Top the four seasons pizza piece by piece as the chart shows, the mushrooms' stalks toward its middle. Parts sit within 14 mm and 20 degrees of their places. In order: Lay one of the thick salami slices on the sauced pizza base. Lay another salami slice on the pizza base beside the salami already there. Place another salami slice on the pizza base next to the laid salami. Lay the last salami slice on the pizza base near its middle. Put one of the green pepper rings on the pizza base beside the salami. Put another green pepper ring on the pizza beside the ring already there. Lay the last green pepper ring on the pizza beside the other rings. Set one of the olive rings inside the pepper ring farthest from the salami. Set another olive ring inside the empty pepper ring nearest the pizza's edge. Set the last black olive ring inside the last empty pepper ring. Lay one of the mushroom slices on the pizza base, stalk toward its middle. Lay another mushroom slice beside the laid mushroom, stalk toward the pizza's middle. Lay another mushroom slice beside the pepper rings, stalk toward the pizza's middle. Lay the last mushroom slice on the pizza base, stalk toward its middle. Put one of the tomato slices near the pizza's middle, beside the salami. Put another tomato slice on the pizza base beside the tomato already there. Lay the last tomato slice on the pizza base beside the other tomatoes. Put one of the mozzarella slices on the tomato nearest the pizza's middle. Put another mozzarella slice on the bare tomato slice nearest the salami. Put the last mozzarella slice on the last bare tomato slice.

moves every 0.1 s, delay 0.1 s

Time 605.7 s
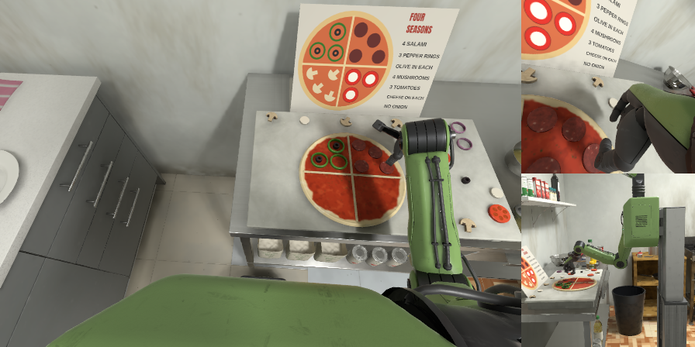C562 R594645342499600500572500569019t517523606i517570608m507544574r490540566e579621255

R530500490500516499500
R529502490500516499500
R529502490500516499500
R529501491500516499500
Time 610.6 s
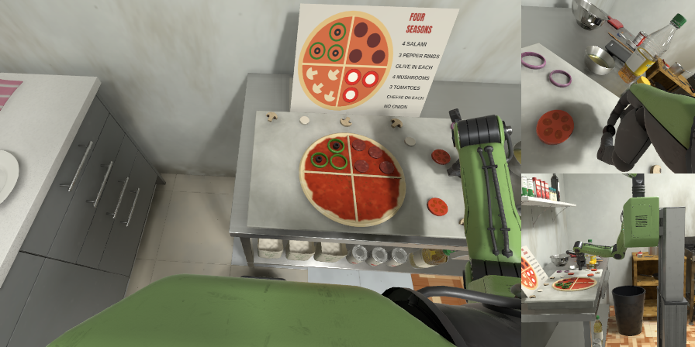C562 R633649328500600500600500494006t518532607i518560608m507545565r490542558e596610257

R478496505500487500500
R476498504500486500500
R476498504500485500500
R475498505500484500500
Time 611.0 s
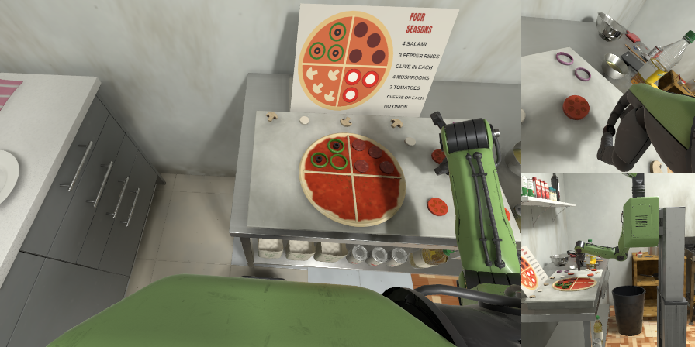C562 R623648330500600500599500514006t518532607i518560608m507545565r490542558e594612253

R474498506500484500500
R473498505500485500500
R472497505500485500500
R471498505500484500500
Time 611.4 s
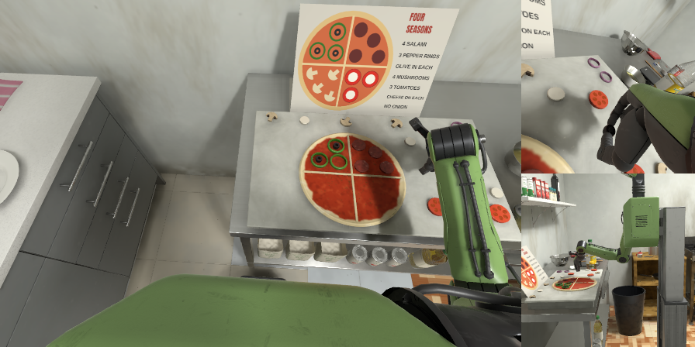C562 R610646332501600500592499540006t518532607i518560608m507545565r490542558e590616250

R472499505500484500500
R472500506500485500500
R471500506500485500500
R468500506500484501500
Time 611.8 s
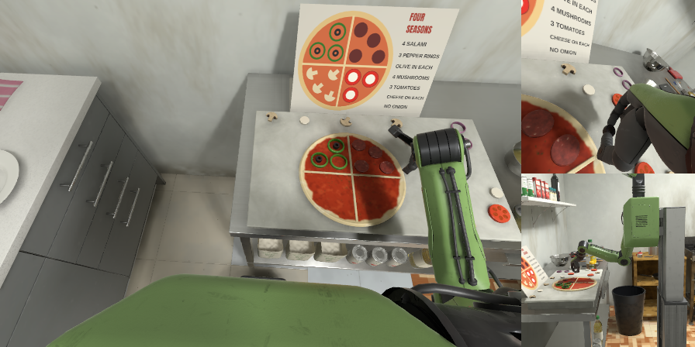C562 R600646335501600500581499558006t518532607i518560608m507545565r490542558e586619249

R467500506500484501500
R467500505500484501500
R466500504500484500500
R467500504500484500500
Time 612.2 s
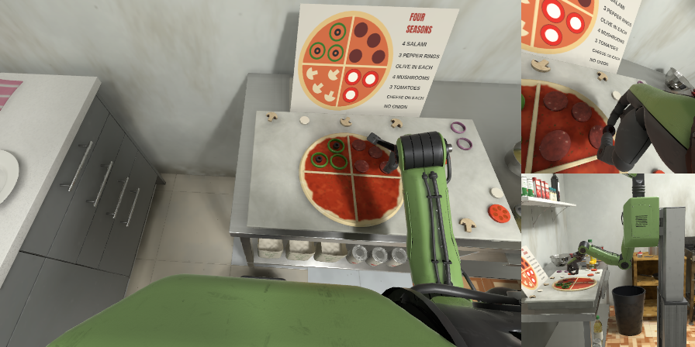C562 R584646337500600500562500578006t518532607i518560608m507545565r490542558e575625248

R468500505500485500500
R469500505500487501500
R472500505500488501500
R475501504500488500500
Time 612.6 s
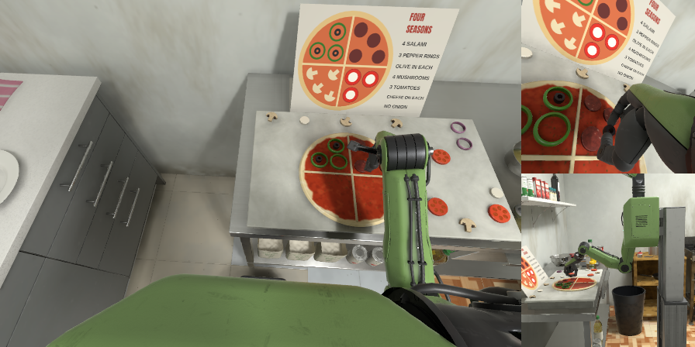C562 R571645339500600500544500590006t518532607i518560608m507545565r490542558e565628250

R476501504500489500500
R478502504500490500500
R480503505500491500500
R482504504500492501500
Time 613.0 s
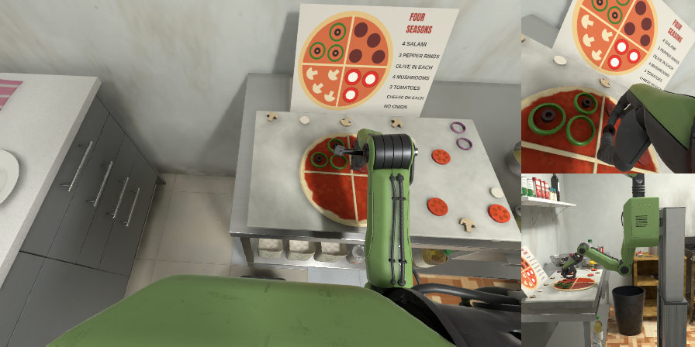C562 R562646341500600500530500596006t518532607i518560608m507545565r490542558e557629251

R484504502500493501500
R486505501500494501500
R489506501500496501500
R493507501500497500500
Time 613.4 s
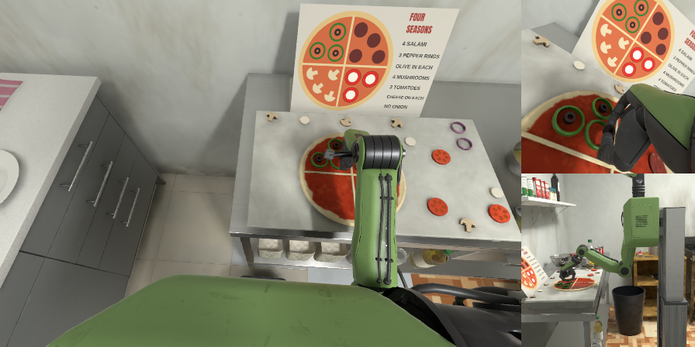C562 R556648342500600500522500598006t518532607i518560608m507545565r490542558e553630251

R496507501
R498506501
R499504500
R500502500501500500500
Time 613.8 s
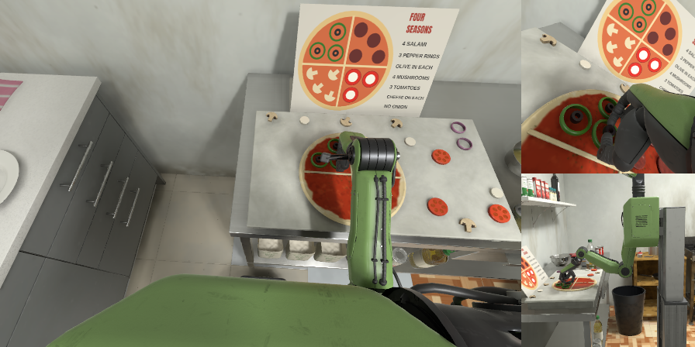C562 R555651342500600500520500598006t518532607i518560608m507545565r490542558e551630250

R500501500
hold
hold
Rt500501499i501497499
R500499499t500500499i500499500
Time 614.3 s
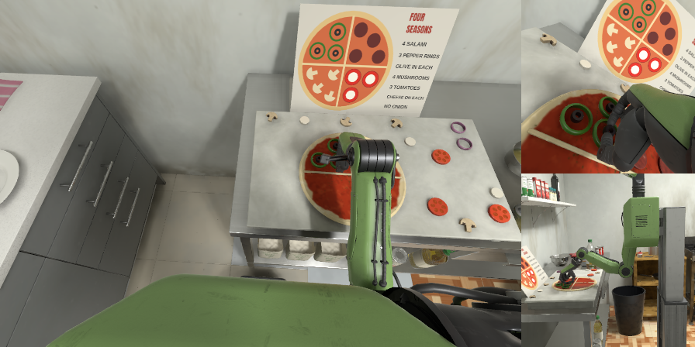C562 R555651342500600501520499598006t518532607i518560608m507545565r490542558e551631250

R500496499t500498500i500502500
R500494499t500497500i499503499
Rt500496501i500504500
Rt500497500i500503500
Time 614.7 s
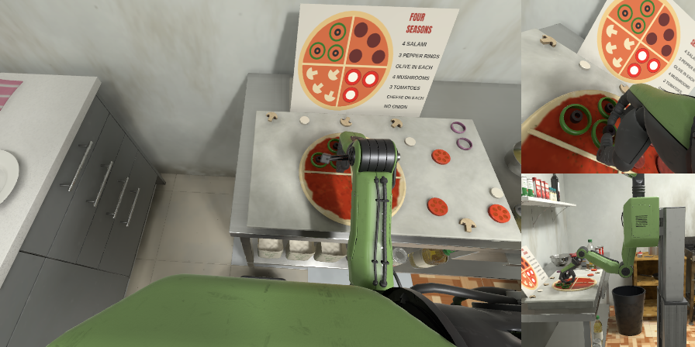C562 R555650342500600501520499598009t518529606i518563608m507545565r490542558e551630250

Rt500499500m500499504r500499503
R500499500m500499506r500499505
Ri499501500m500499507r500499506
R500496500m500500505r500500505
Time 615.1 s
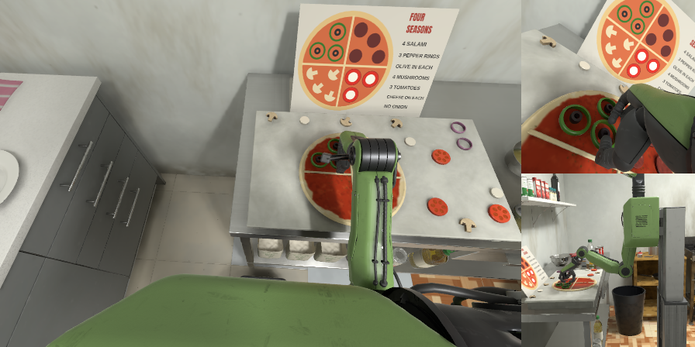C562 R555650342500600501520499598012t518528607i518565608m507544568r490541560e551630250

R500493500m500500503
R500492502499501500500m500500502r500500502
R501491506t499498500i500502500
R503493510500501500500
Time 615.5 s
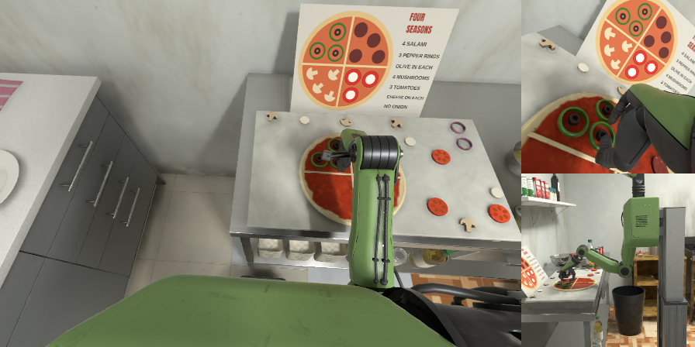C562 R555647342500600500520500598012t518528607i517566608m507544573r490541565e551630252

R504496514t499497500i499503500
R505497516500502500500t500497500i500503499
R506497517t500497500i500504499
R507498518500502500500t500496500i500504500
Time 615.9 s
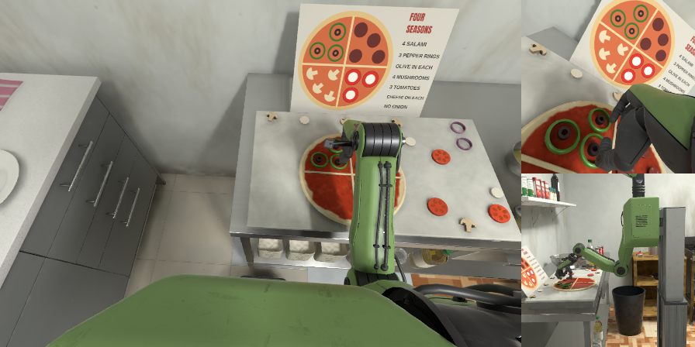C562 R557645348500600500522500597017t517524607i517569608m507544574r490540566e553628260

R507499520t499496500i499504500
R508501523500501500500t499495500i499504500
R509503525500502500500t499497500i499503500
R509503526t500497500i500503500
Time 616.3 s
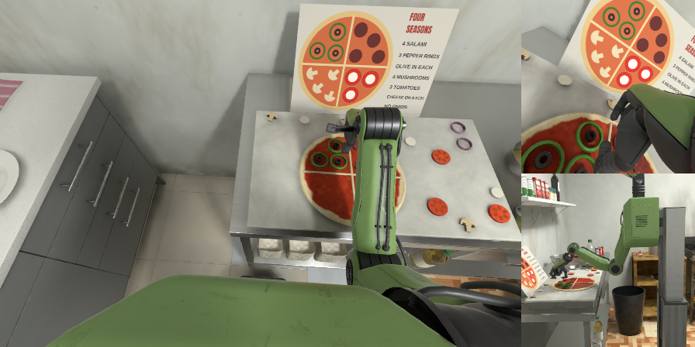C562 R560645358500600499525501597025t516519607i516574608m507544574r490540566e554625268

R509503526501501500500t500499500
R509503524501501500500i500501500
R508504522
R507505520500501500500
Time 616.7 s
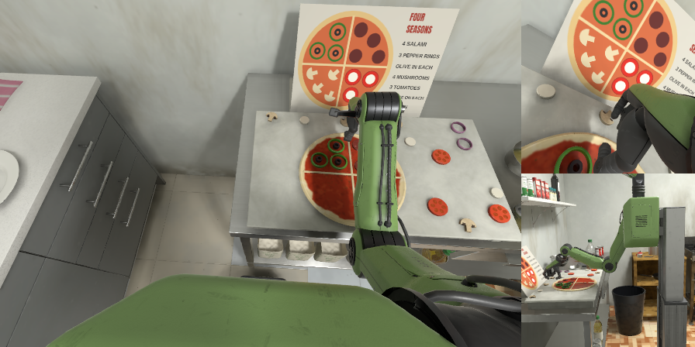C562 R564646368500600500527500596028t516517607i516577608m507544574r490540566e555622275

R506506518
R505507515
R505508512
R504510508
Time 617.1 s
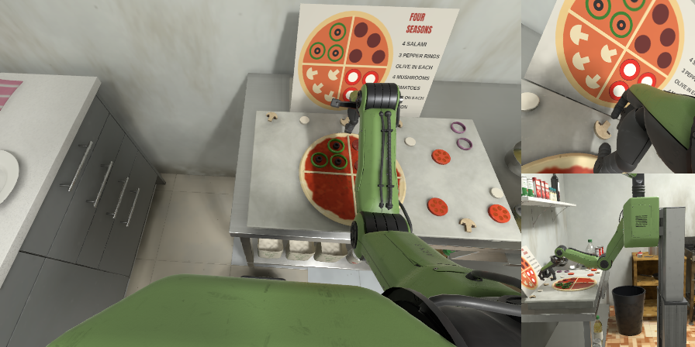C562 R567649377500600499527501596028t516517607i516577608m507544574r490540566e556618282

R503511504
R501509502501500500500
R500507501
R499507500
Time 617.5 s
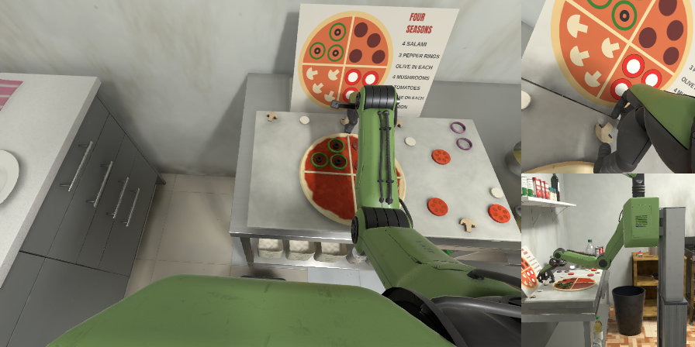C562 R568654379500600500528500596028t516517607i516577608m507544574r490540566e556618282

R499505500
hold
hold
hold
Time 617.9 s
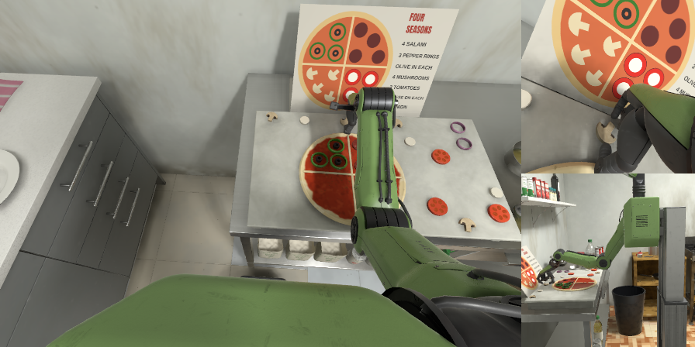C562 R567654379500600500527500596027t515518606i516577608m507544574r490540566e556617283

Rt501505500i500495500
R501504499
R501503499i500495500
R501502499i501495500
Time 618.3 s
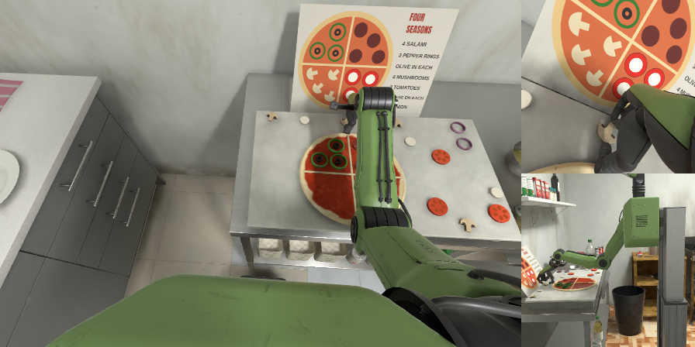C562 R567654379500600500527500596024t516519606i516573608m507544574r490540566e556617283

Rt501503500i501495500
Rt501501500i501495500
Rt500497500i501495500
Rt500499500i500499500
